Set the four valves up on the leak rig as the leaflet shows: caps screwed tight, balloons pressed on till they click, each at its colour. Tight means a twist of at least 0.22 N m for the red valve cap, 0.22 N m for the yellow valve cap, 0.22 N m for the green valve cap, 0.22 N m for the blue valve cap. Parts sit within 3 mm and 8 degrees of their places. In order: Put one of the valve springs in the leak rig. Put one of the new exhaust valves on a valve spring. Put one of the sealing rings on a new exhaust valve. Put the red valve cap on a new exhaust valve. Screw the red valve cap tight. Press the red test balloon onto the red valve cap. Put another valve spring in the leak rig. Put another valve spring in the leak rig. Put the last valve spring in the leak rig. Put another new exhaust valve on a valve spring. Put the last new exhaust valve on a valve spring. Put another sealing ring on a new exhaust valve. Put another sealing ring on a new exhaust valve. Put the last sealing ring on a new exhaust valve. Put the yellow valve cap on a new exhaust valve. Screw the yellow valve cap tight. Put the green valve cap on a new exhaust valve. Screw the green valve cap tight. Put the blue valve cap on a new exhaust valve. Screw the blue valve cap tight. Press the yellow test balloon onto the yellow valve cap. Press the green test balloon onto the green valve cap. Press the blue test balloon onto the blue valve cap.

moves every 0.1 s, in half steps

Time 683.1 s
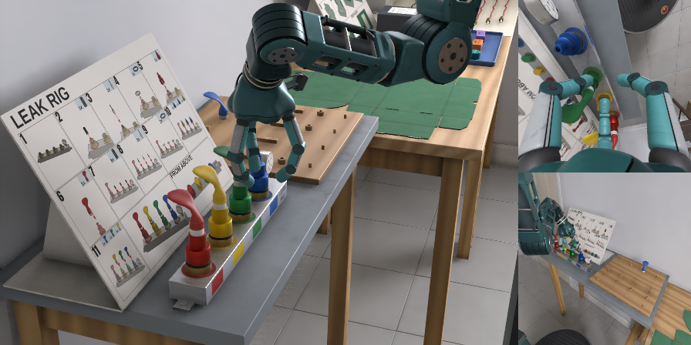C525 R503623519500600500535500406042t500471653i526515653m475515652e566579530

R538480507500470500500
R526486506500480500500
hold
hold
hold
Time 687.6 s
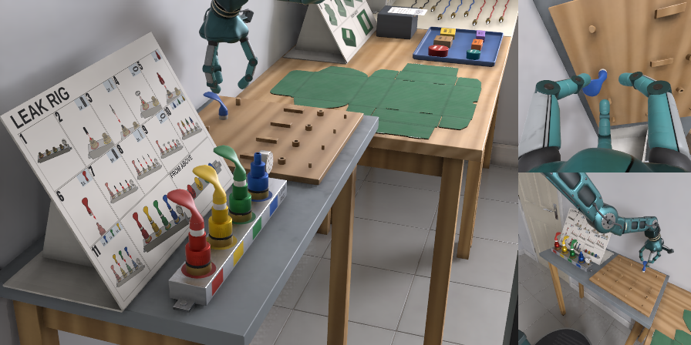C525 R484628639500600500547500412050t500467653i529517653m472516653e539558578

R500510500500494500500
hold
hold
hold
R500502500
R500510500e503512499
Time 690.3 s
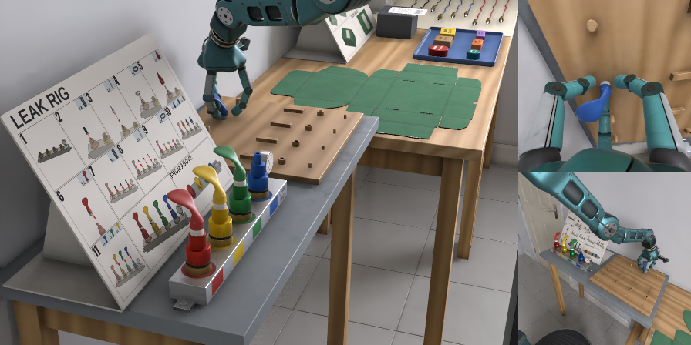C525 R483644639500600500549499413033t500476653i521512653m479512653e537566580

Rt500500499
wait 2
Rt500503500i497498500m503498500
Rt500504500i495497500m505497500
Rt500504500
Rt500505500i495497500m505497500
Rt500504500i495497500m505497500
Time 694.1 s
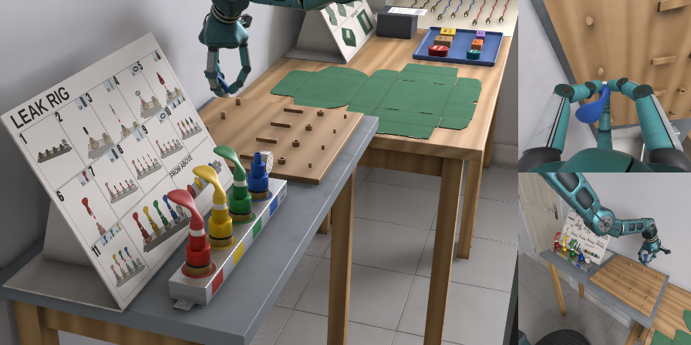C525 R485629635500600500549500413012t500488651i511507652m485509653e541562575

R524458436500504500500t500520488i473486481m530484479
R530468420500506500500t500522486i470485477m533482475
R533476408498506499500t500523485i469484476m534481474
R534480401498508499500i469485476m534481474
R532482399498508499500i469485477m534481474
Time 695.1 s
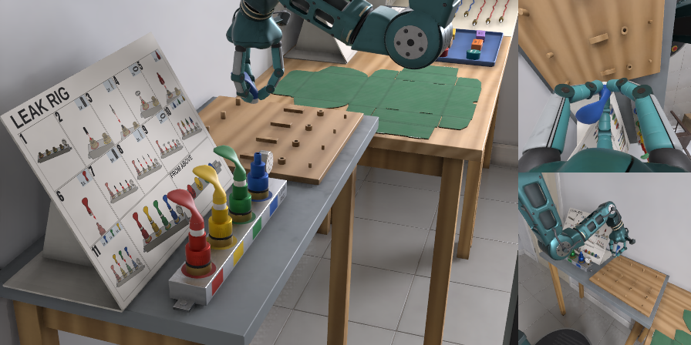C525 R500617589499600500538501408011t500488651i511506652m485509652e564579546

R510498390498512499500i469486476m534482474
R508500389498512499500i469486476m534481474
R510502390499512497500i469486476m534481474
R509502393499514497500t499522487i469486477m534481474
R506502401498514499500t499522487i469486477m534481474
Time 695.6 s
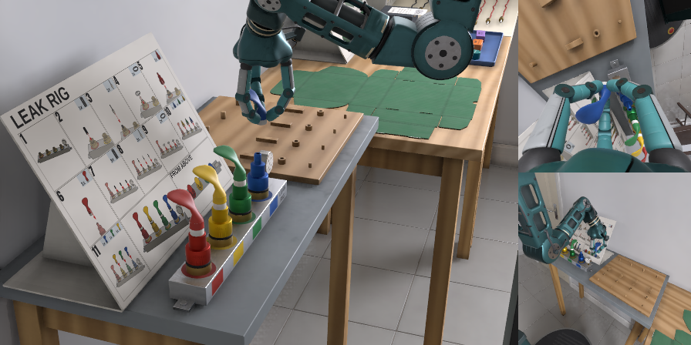C525 R503617564500600501529501404011t500488651i511506652m485509653e570581539

R500504409498512499500t499522487i469486477m534481474
R493506422498510499500t499522487i469486477m534481474
R483506435498510499500t499522487i469487477m534481474
R482508449498508499500t499522487i469487477m534481474
R485510464498506499500t499522487i469487477m534481474
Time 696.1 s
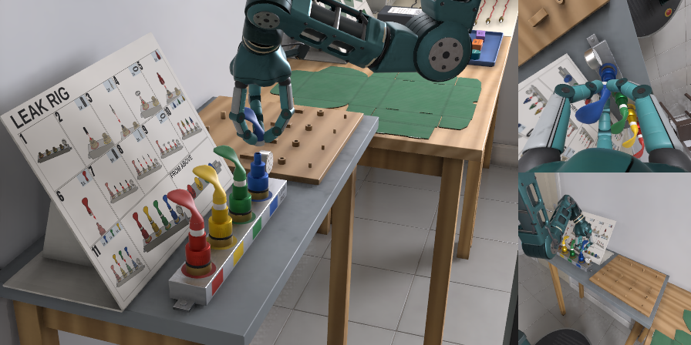C525 R501618542500600500519500402011t500488651i511506652m485509653e567580536

R493510480t499522487i469487477m534481474
R497508492t499522486i469487477
Rt499522486i469487477
Rt499522486i469487477
Rt499522486i469487477m534481473
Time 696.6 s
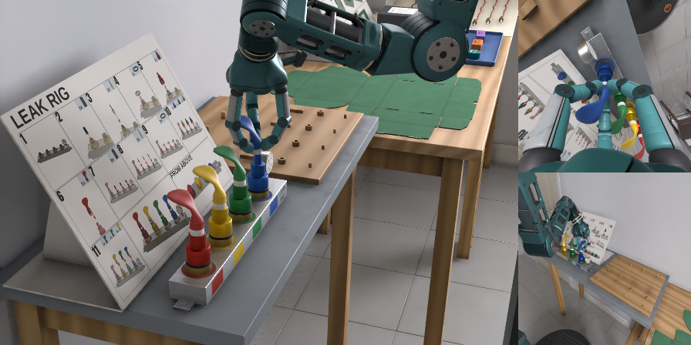C525 R501620540500600500518500402011t500488651i511506652m485509653e566580535

Rt499521486i469487477m534481473
Rt499521487i469488477m534481473
R502500501t499521487i469488477m534481473
Rt499521487i469488477m534481473
R501502503t499521487i469488477m534481473
R501502503t499521487i469488477m534481473
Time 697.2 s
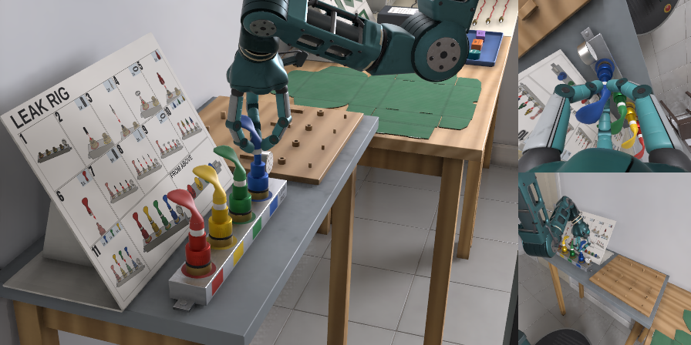C525 R501620540500600500518500402011t500489651i511506652m485509652e566580535

Rt499521488i469488478m534481473
R502502501t499521488i469488478m534481473
Rt499521488i469488478m534481473
Rt499521487i469488478m534481473
Rt499521487i469488478m534481473
Rt499521487i469489478m534481473
Rt499521487i469489478m534481473
Rt499521487i469489478m534481473
Rt499521487i469489478
R500502500t499521487i469489478
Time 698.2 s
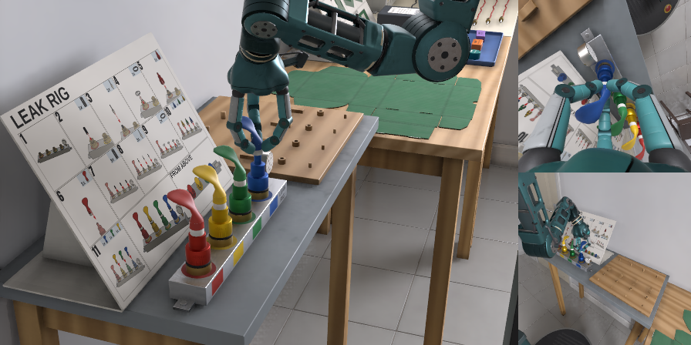C525 R501620540500600500518500402011t500488651i511506652m485509652e567580535

R500504500t499521487i469489478m534481472
R500506500t499521487i469489478m534481472
R500508500t499521487i469489478m534481472
R500508500t499521487i469489478m534481472
R500510500t499521488i469489479
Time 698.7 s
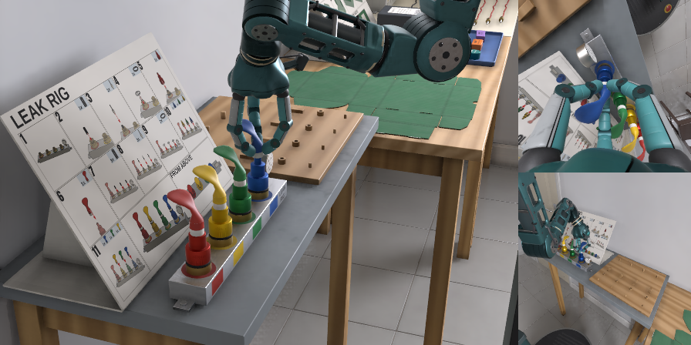C525 R501622540500600500518500402011t500488651i511506652m485509652e567580535

Rt499521488i469489479
R498506499t499520488i469489479
Rt499521487i469490478m534481472
Rt499521487i469490479m534481472
Rt499521487i469490479m534481472
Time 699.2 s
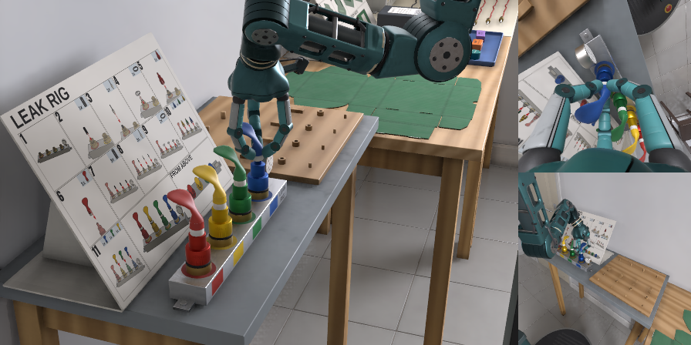C525 R501623540500600500518500402011t500488651i511506652m485509652e567580535

Rt499521487i469490479m534481472
Rt498521487i469490479m534481472
R499502502t498520487i469490479m534481472
R499504502t498520487i469490479m534481472
R500508500t498520488i469490479m535481472
R498510499t498520488i469490479
R498510499t498520488i469490479
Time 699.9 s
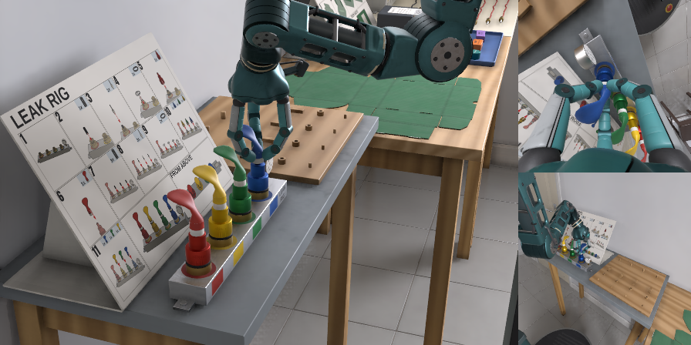C525 R501624540500600500518500402011t500488651i511506652m485509652e567580535

R498508499t498520488i469490479
R498508499t498520488i469490479
R498508499t498520488i469491479
R498508499t498520489i469491480
R497508501t498520489i469491480
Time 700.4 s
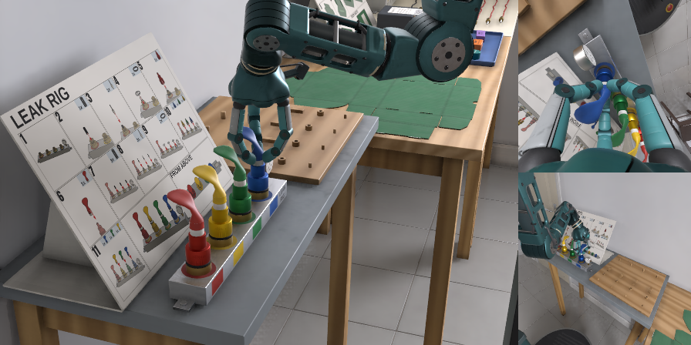C525 R501625540500600500518500402011t500488651i511506652m485509652e568580535

R497510501t498520488i469491480
Rt498520488i469491480m534481472
R497512501t498520488i469491480m534481472
Rt498520488i469491480
Rt498520488i469491480
Rt498520488i469491480
Rt498520488i469491480
Rt498520488i469491480
Rt498520488i469491480
Rt498520488i469491480
R497510501t498520488i469491480
R497506501t498520488i469491480
R497504501t498520488i469491480
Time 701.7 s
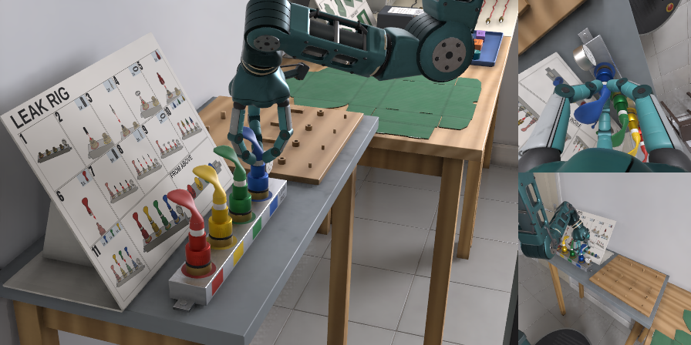C525 R501625540500600499518499402011t500488651i511506652m485509652e568580535

R497502501t498520488i470491480
R497500501t498520488i469491480
R497498501t498520488i469492480
R497496501t498520488i470492480
Rt498520488i469492480
R497494501t498520488i469492480
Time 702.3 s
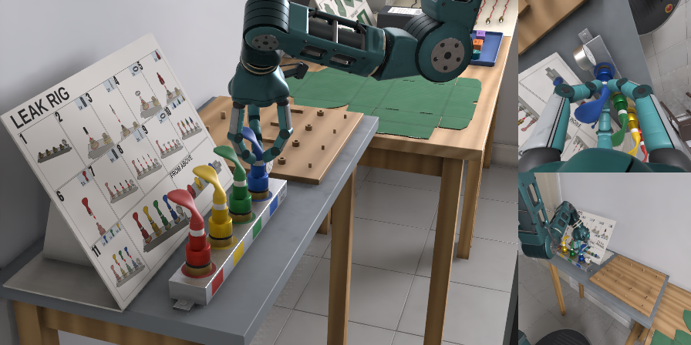C525 R501625540500600499518499402011t500488651i511506652m485509652e568580535

Rt498520488i469492480
Rt498520488i469492480
Rt498520488i469492480
Rt498520488i469492480
Rt498520488i470492480
R497496501t498520488i469492480
R497494501t498520488i469492480
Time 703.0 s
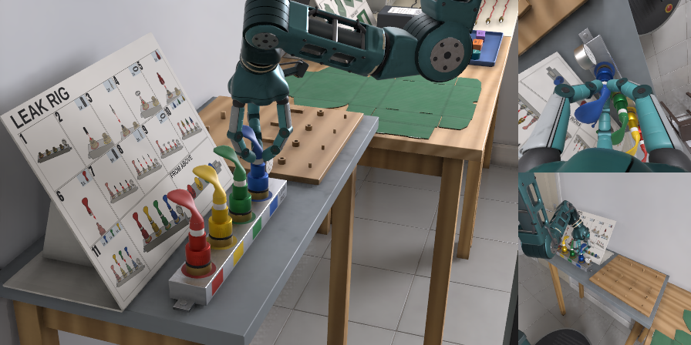C525 R501624540500600500518499402011t500488651i511506652m485508652e567580535

R497490501t498520488i469492480
R497486501t498520488i469492480
R497484501t498520488i470492480
R497484501t498520488i470492480
R498488499t498520488i470492480
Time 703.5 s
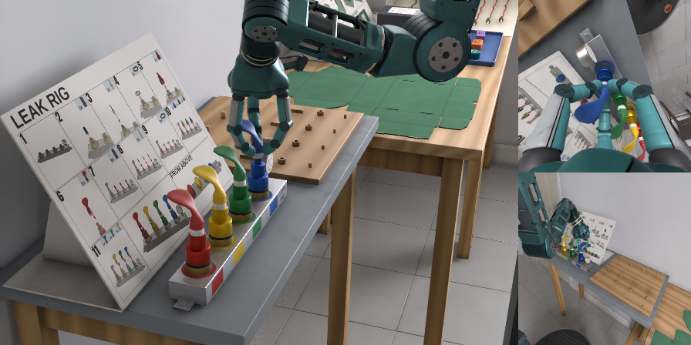C525 R501622540500600499518499402011t500488651i511506652m485508652e567580535

R498490499t498520488i470492480
R500496500t498515492i476497487m529484479
Rt498513493i478498489m526485482
Rt498513493i478498489
Rt498514493i478497489m530483478
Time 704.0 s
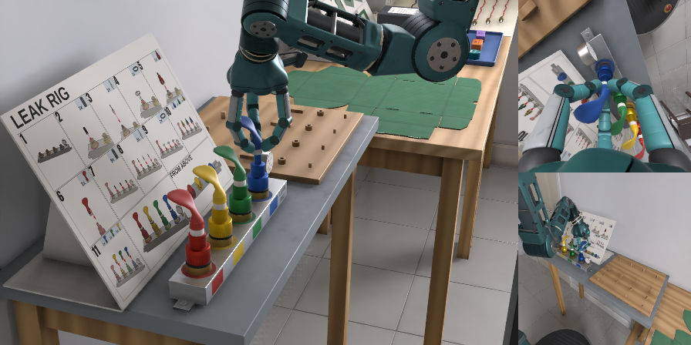C525 R501620540500600500518500402012t500487652i511506652m485508652e566580535

Rt498514493i478497489m531482476
Rt498514493i478497489
Rt498514493i478497489m530483477
R500502500t498515492i478497489
R500504500t498515492i478497489
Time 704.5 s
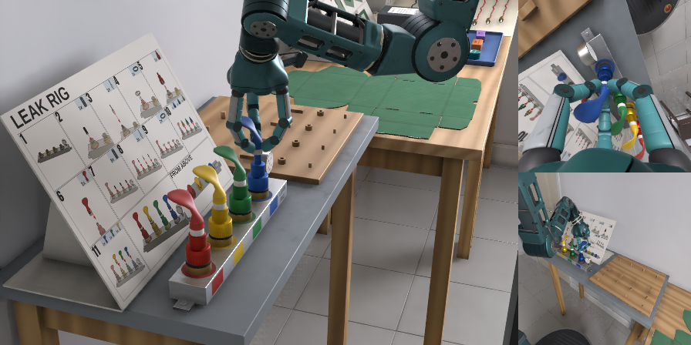C525 R501620540500600500518500402012t500486652i511506652m486508652e566580535

R500506500t498515492i478497489
R500506500t498515492i478497489
R500508500t498515492i478497489m529483478
R500510500t498515492i478497489
R500510500t498516491i477496488m531482476
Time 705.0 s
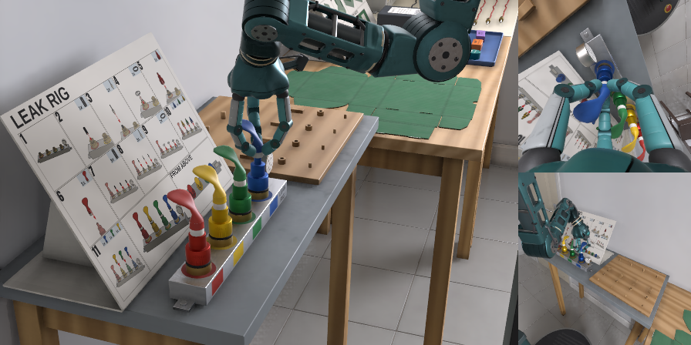C525 R501622540500600500518499402012t500486652i511506652m486508652e567580535

R498508499t498515492i478497489m530483478
Rt498515492i478497489m529483478
Rt498515492i478497489m529483479
Rt498515492i478497489m529483478
Rt498515492i479497489
Rt498515492i479497489
R499502502t498515492i479497489
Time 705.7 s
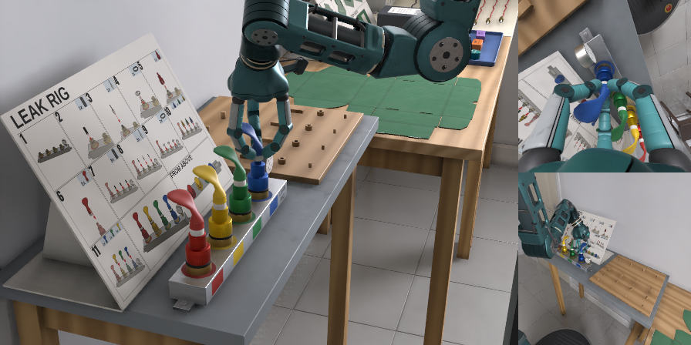C525 R501623540500600500518500402012t500486652i511506652m486508652e567580535

R499504502t498515492i478497489m529483478
R500506500t498517491i477496488m530482477
R500510500t498519489i474494485m533481474
R499510502t498518489i475495486m531481475
R499508502t498515491i479497489m527484480
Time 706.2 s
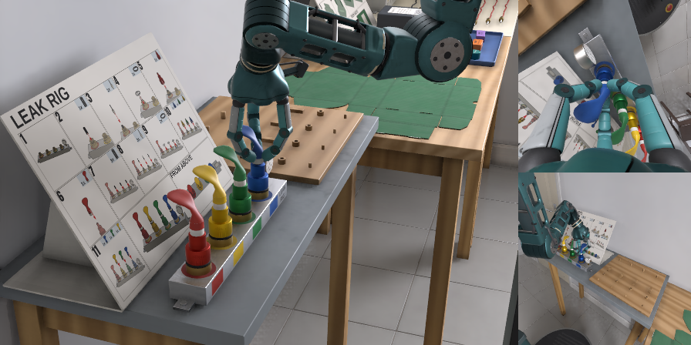C525 R501624540500600500518500402012t500487652i511506652m486508652e567580535

R499506502t498516491i477496488m526484481
R497508501t498519489i474494485m531482476
R497508501t498521488i471492482m535479471
R497508501t498522487i470491481m535479471
R497508501t498522487i470491481m532481474
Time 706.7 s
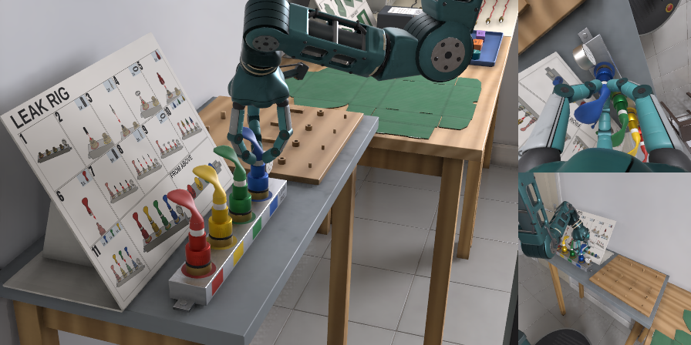C525 R501625540500600500518500402011t500487651i511506652m486508652e567580535

R497510501t498522487i470491481m532481474
R497512501t498522487i470491481m532481474
Rt498522487i470492481m532481474
Rt498522487i470492481m532481474
Rt498522486i471492481m532481474
Rt498522487i471492482
Rt498522487i471492482m532481475
Rt498522487i471492482m532481475
R497510501t498522487i471492482m532480475
R497508501t498522487i471492482
R497506501t498522487i471492482
R497504501t498522487i471492482m532480474
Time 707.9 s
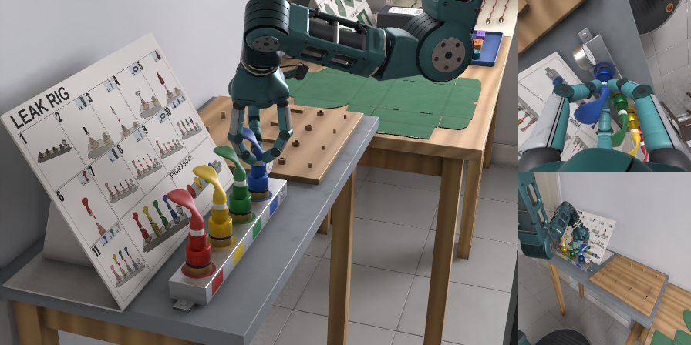C525 R501625540500600500518500402011t500487651i511506652m486508651e568580535

R497502501t498522487i471492482m532480474
Rt498522487i471492482m532480474
R497500501t498522487i471492482
Rt498522487i471492482
R497500501t498522487i471492482
Rt498522487i471492482
R497498501t498522487i471492482
Rt498522487i471492482m532480475
Rt498523487i471492482m532480475
Rt498523486i471492481m532480474
Rt498523486i471492481m532480474
R497498501t498523486i471492482m532480474
Rt498523486i471492482m532480474
Rt498523486i471492482m532480474
Rt498517490i477493487m525484482
R497500501t499506497i492498496m509494495
R497502501t500499500i501500500m499500500
Rt500499500
Rt500498500i501501500m499501500
Rt500498500i501501500m499501500
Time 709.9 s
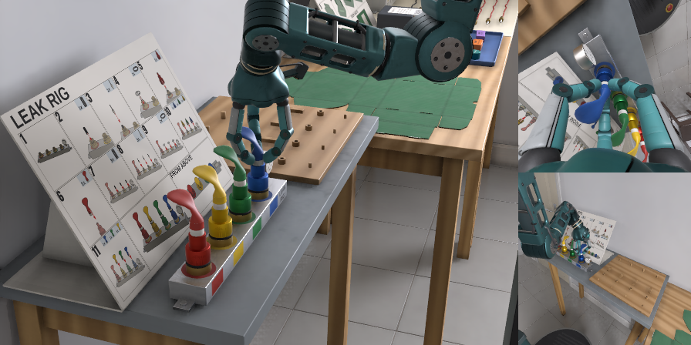C525 R501625540500600500518500402016t500485652i513508652m484509652e567580535

Rt500494500i506503500m496503500
R503500499t500488500i512507499m490506500
R507498499t500488500i513508499
R512498496500498500500t500492501i508505500m494503500
R517498494500494500500
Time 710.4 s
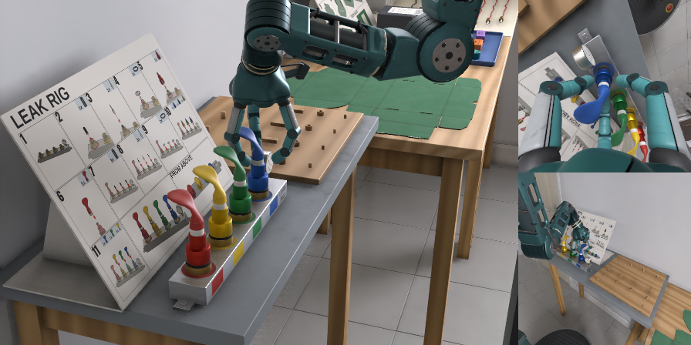C525 R502625540500600500518500402041t500472652i526515652m474515652e569580535

R523498492500492500500
R525496491500488500500t500499500
R534494490500482500500
R541488491500478500500
R546480493500472500500
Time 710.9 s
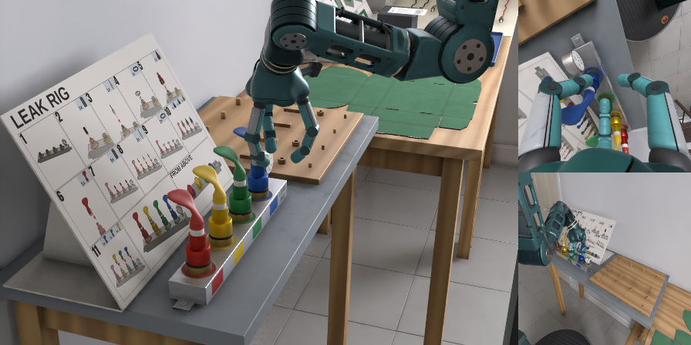C525 R510624537500600500531500405043t500470653i526515652m474515652e577581537

R547476495500470500500
R531484498500480500500
R511494500
hold
hold
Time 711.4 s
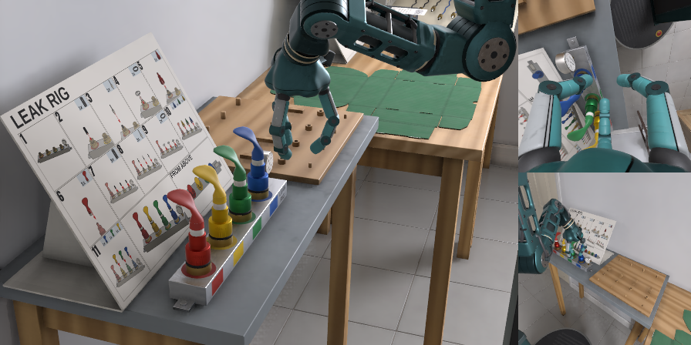C525 R516620537500600500544500410043t500470652i526515652m474515652e584581539

R500500500
hold
R504496506t500494500i505503500m495503500
R508490516t500489500i510506500m490506500
R513484531t500484500i514508500m486508500
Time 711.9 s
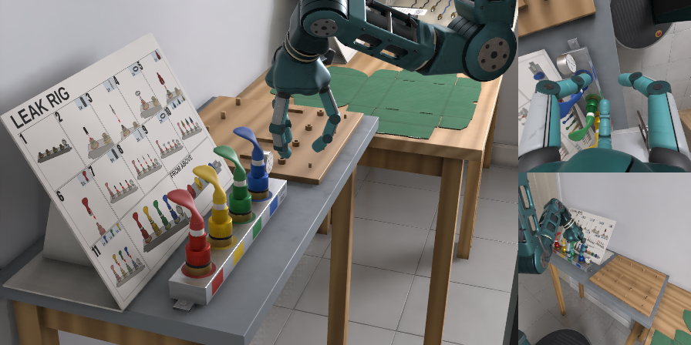C525 R517619538500600500543500410052t500465653i530517652m470517652e585581539

R518476546t500482500i515509500m484509500
R521472554t500482500i516509500m484509500
R523472555t500482500i516509500m483510500
R522472558t500482500i517510500m483510500
R519474564t500482500i517510500m483510500
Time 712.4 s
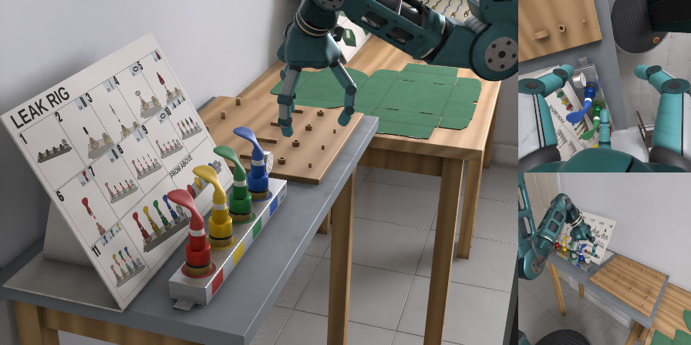C525 R522613551500600499543499410107t500437653i553531653m446531653e590581539

R515476569t500481500i516510500m484509500
R515478571t500485500i514508500m486508500
R517476570503502499500
R517476570t500495500
R515478560t500499500
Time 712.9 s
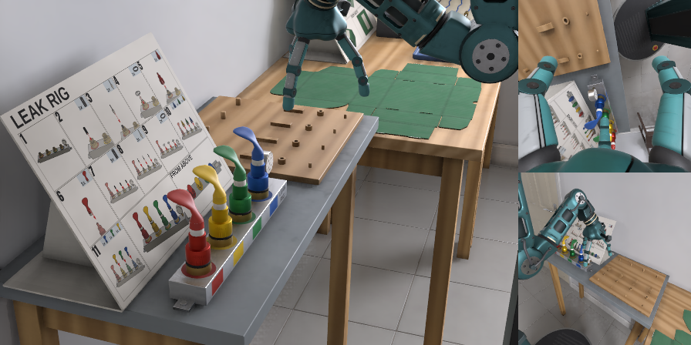C525 R526607569500600500543500410148t500416653i573542653m427542653e588581536

R512484546500502500500
R506490528
R504496512
hold
hold
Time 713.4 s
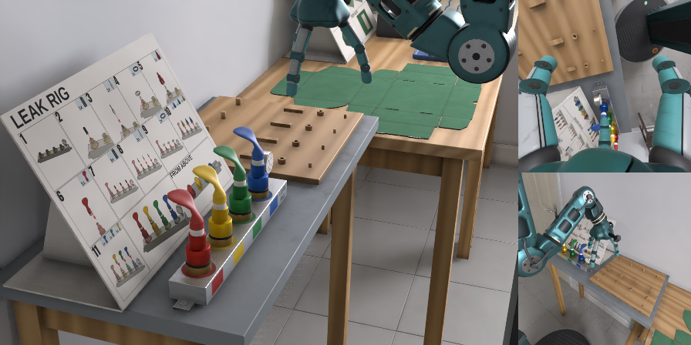C525 R527604576500600500542500409148t500416653i573542653m427542653e586581536

hold
hold
hold
hold
hold
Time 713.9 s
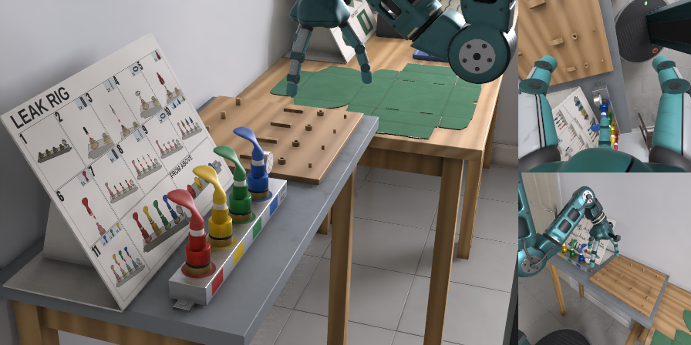C525 R527604576500600500542500409148t500416653i573542653m427542653e586581536

hold
hold
hold
hold
hold
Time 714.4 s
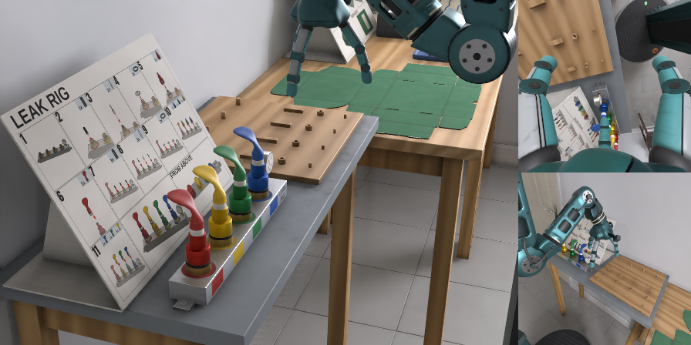C525 R527604576500600500542500409148t500416653i573542653m427542653e586581536

done
